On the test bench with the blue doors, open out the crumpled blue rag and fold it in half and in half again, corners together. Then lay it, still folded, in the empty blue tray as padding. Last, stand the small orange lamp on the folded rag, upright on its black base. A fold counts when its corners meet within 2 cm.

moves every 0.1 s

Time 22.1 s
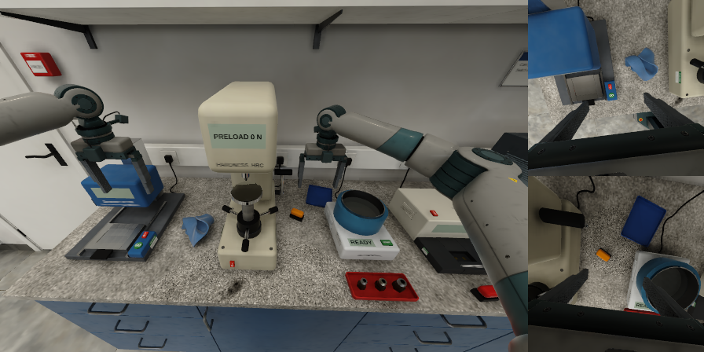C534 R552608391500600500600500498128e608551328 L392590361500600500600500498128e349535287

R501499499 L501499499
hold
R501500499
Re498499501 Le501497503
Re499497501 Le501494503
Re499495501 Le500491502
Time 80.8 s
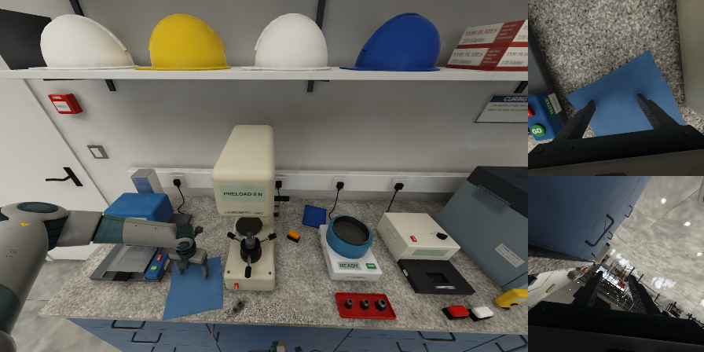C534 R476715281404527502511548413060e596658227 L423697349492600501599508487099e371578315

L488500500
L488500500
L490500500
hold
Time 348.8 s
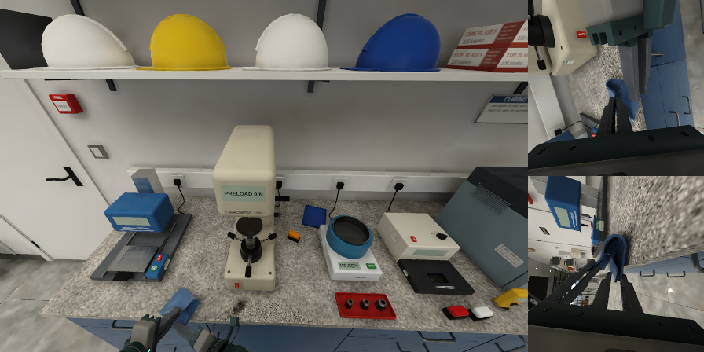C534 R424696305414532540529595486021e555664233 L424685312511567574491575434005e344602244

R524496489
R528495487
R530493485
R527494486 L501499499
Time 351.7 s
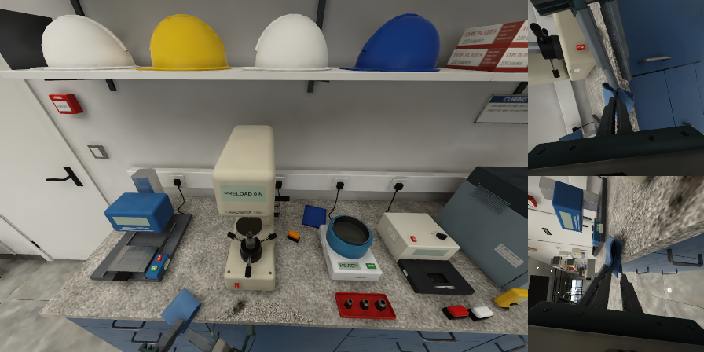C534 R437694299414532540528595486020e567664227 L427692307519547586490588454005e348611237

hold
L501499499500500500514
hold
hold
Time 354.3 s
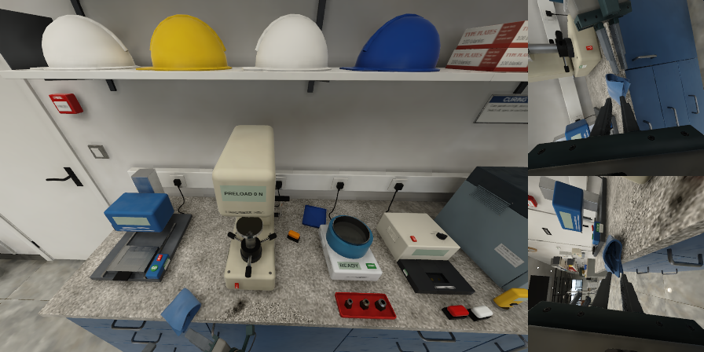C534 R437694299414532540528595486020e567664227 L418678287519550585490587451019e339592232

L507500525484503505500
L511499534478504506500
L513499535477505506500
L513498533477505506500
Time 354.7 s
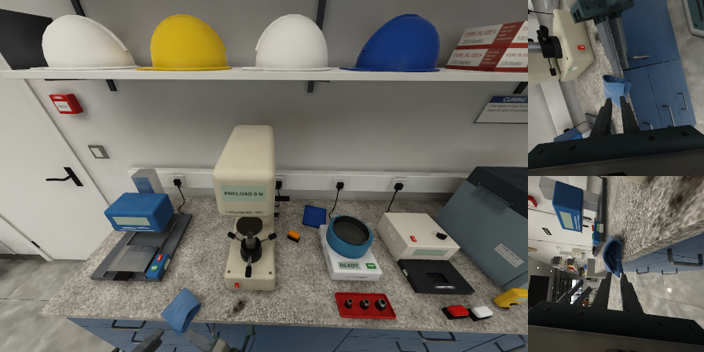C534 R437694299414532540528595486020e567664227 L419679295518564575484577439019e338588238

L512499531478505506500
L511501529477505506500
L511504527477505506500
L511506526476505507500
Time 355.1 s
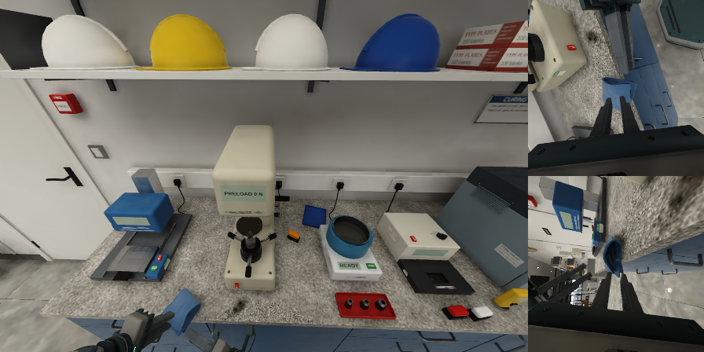C534 R437694299414532540528595486020e567664227 L422679305516581557476559423019e339589247

L510509527474506508500
L510511528473506509500e522524557
L511512528472506510500e526525563
L510514526473506510500
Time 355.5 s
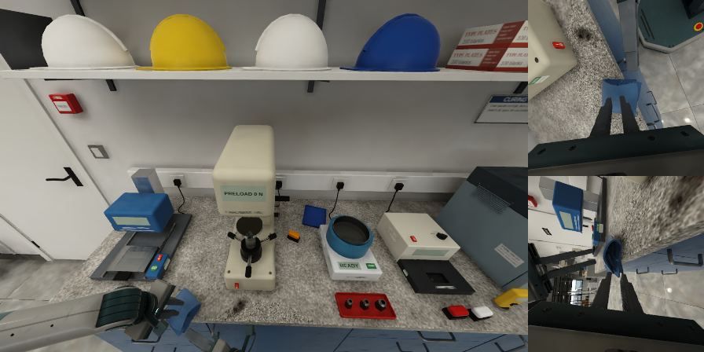C534 R437694299414532540529595486020e567664227 L425683316510595529466530411019e344596263

L508516518478505507500
L505518509
L502517501
L500515496
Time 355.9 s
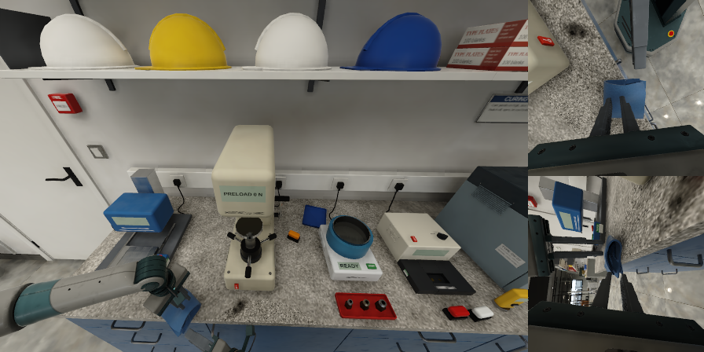C534 R437694299414532540528595486020e566664226 L426689320505599510461511409019e351602274

R500499498 L499513495500500501500
L499511495
L500509496
hold
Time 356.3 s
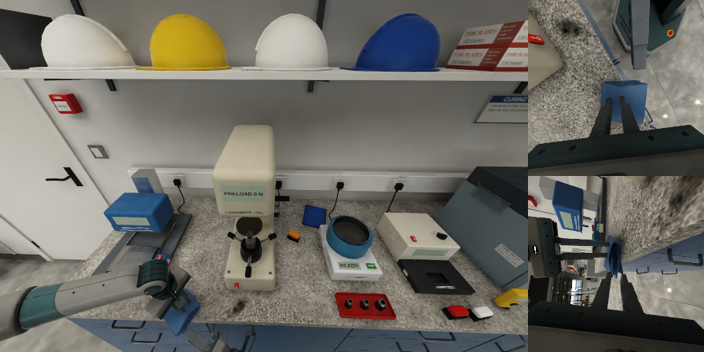C534 R437694299414532540528595486020e566664227 L426693319504599509460510409019e352603274

hold
hold
R497502498502504502537
R494505497502508503500 L500500499
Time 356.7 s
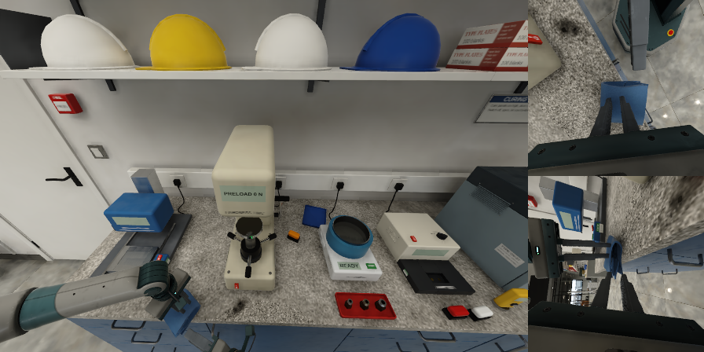C534 R437694299414531541528595486035e566664226 L426693319504599510460510409019e352604274

R491507495503512505500
R490508496503513505500 L500500499
R487508499503512504500
R483507504502509503500 L501501499
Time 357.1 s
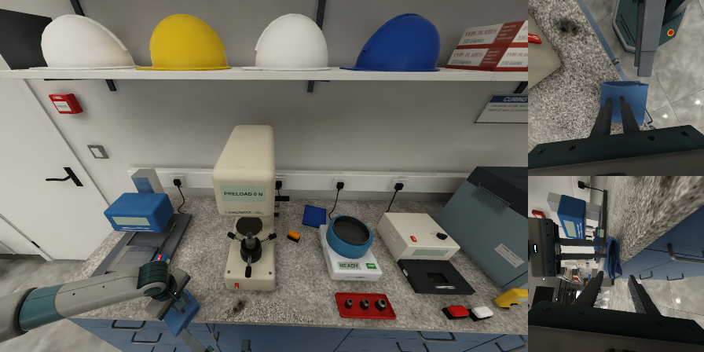C534 R433697298419525552521597486057e556663215 L426694319504599510461510409019e352604274

R480504510
R479502513
R480501514
R481500513 L501500499
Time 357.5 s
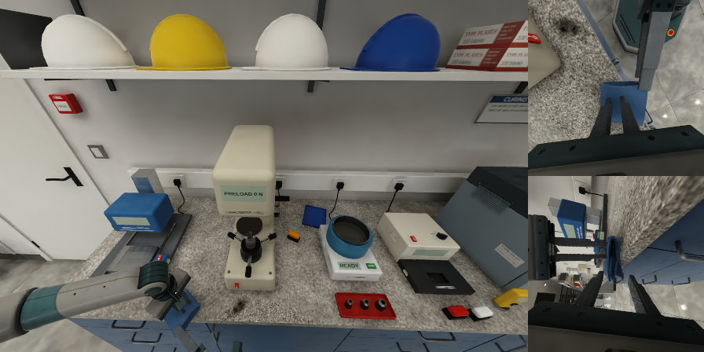C534 R427698302421524556519597486057e547662215 L426694319504599510460510409019e352604274

R482499512 L501501499
R484499511
R489499508
R494499504
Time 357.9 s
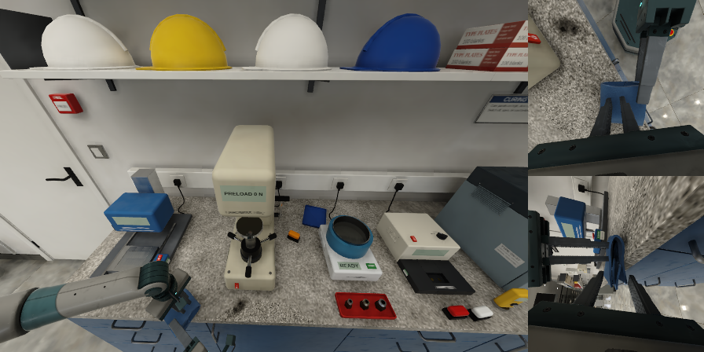C534 R421698306421524556519597486057e541662219 L426694319504599510460510409019e352604274

hold
hold
hold
R500499499500500500495
hold
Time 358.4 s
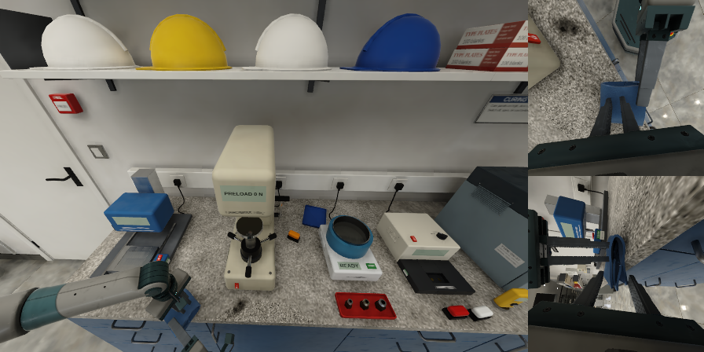C534 R421698306421524556519597486052e540662219 L426694319504599510460510409019e352604274

R501499499500500500495
hold
R501499499500500500495
hold
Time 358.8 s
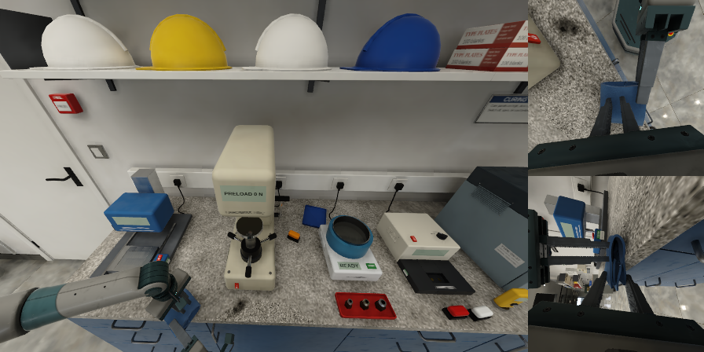C534 R421698306421524556520597486042e540662219 L426694319504599510460510409019e352604274

R501499500501500500495
hold
R501499499500500500495
R501499499500500500500
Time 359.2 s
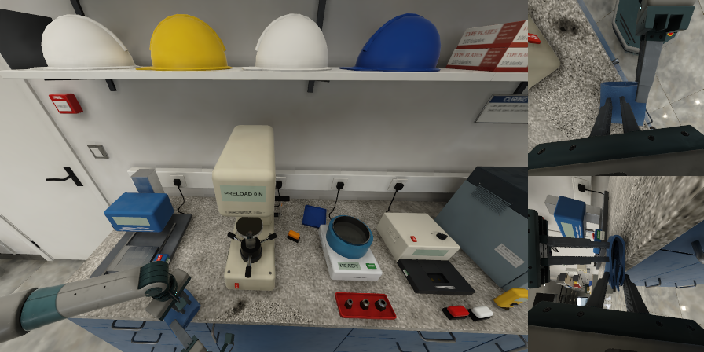C534 R421698306421524556520597487032e540662219 L426694319504599510460510409019e352604274

R501499499500500500495
hold
R501499499500500500495
hold
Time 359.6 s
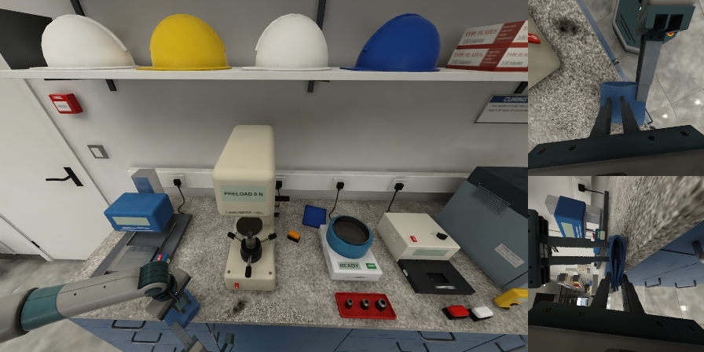C534 R421698306421524556520597487023e540662219 L426694319504599510460510409019e352604274

R501499499500500500495
hold
R501500499500500500495
hold
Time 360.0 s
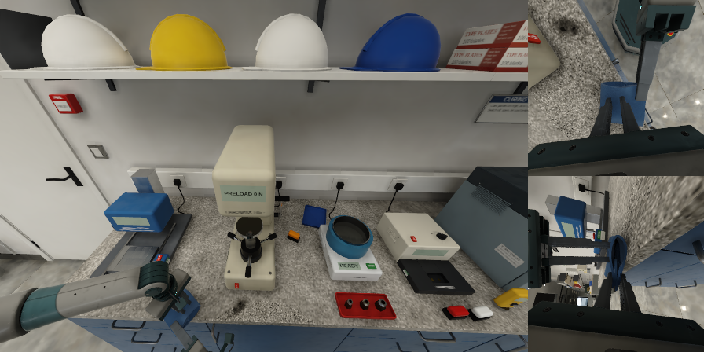C534 R421698306421523556519597487015e540662219 L426694319504599510460510409019e352604274

R501501499500500500495
hold
R501501499500500500496
hold
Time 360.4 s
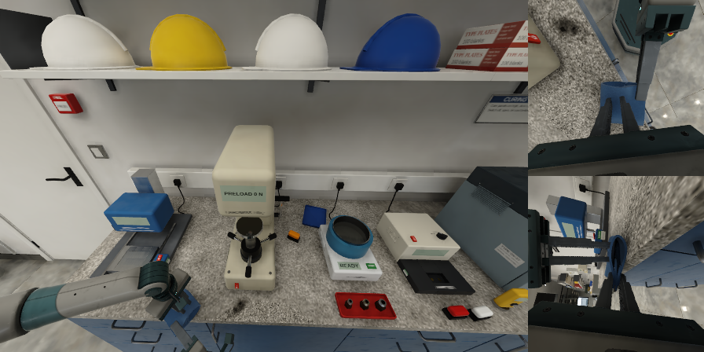C534 R420698306421523556519597487013e540662219 L426694319504599510460510409019e352604274

R501500499499500499496
R501500499499500499504
hold
hold
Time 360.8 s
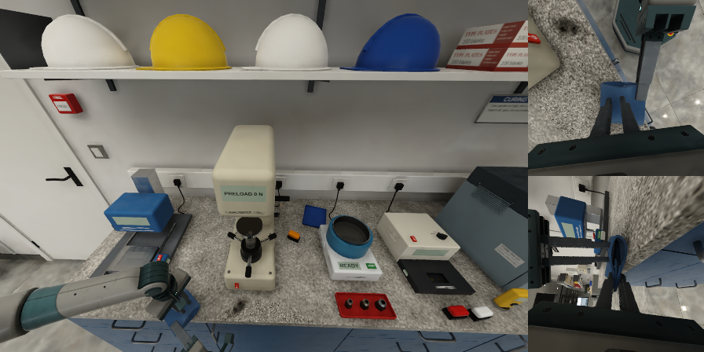C534 R420698306421524556519597487012e540661219 L426694319504599510460510409019e352604274

L499483500
L495465500
L485451500502500499500
L473447499503500499500
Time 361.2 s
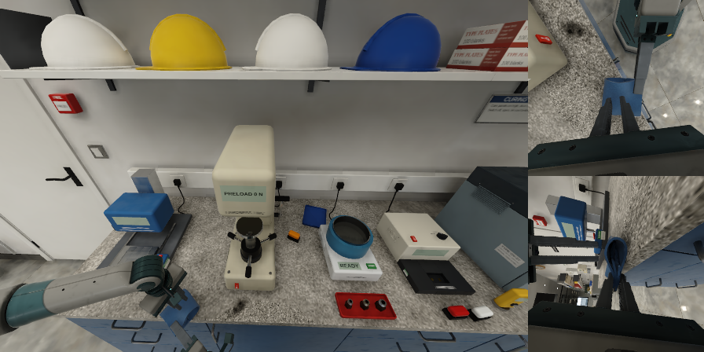C534 R420698306421523556519597487012e540661219 L423684319504599510461511409019e350600273

L458449498505500498500
L450454497505500497500
L459467496504500498500
Re502501503 L476481497
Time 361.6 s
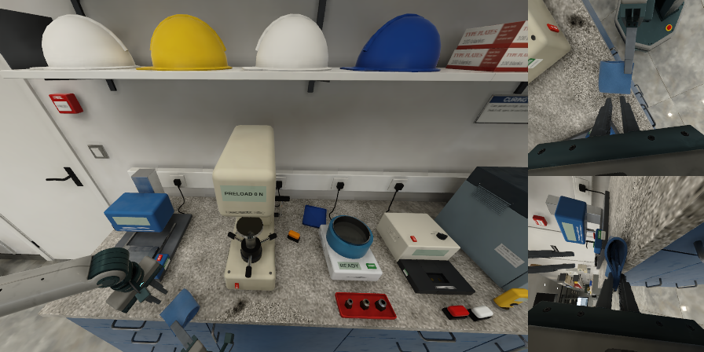C534 R421698306421523556519597487012e541661219 L411672319506599515461516409019e340582262

hold
hold
R502497499499500499500e503501503 L491493500501500500500
R503488499497500496500e502500499 L472481498503500498500
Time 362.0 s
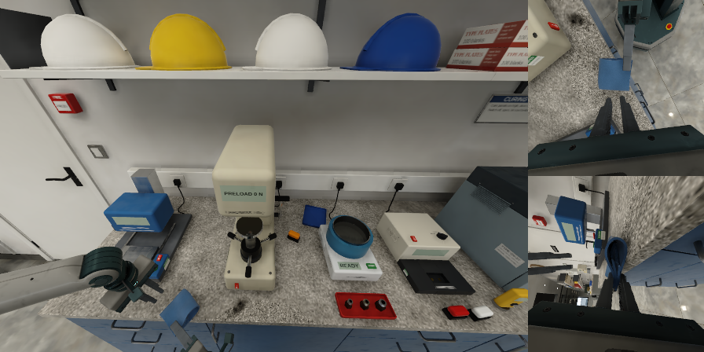C534 R420697306421524556520597486012e541662220 L407669319507598516461518410019e338579259

R504478500495500494500e501499497 L453469496506500497500
R504470500494500492504e499499496 L440460495507500497500
R506465500494500492500e497499497 L445463495507500497500
R509463500494500492500e496499498 L463474497
